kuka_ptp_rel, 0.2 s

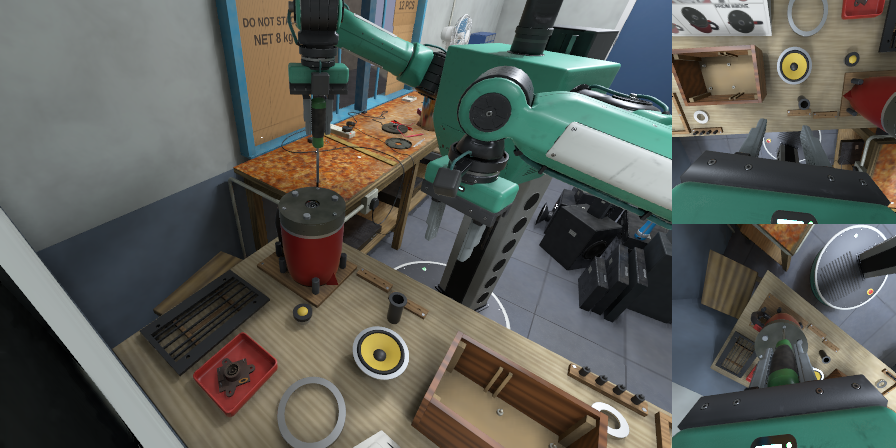R joints 114 25 -95 94 111 -94 -3, 568 -61 369, 0 0 -100, -95 32 0, 29. L joints 96 58 -80 116 -81 102 -110, 506 284 297, 0 0 -100, 20 -98 0, 50. Torso joints 600. Base. Camera 837 516 602, -39 -69 -61, -88 46 4

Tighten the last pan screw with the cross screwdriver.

R: PTP_REL {A1 -1.46, A2 -0.10, A3 2.17, A4 -0.47, A5 -1.19, A6 -1.66, A7 -21.85}
R: GRIP(0.0)
L: PTP_REL {A1 0.13, A2 -0.03, A3 0.07, A4 -0.07, A5 0.13, A6 0.13, A7 0.00}
SET_torso({t1 -1.5})
